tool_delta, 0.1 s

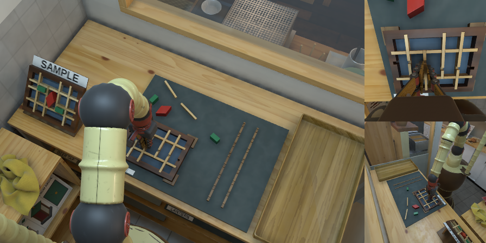R -156 1312 569, -1 100 0, 90 0 -45, 7. Camera 1352, -1 89 45, 100 2 0

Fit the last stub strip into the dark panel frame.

R500500500500500500514
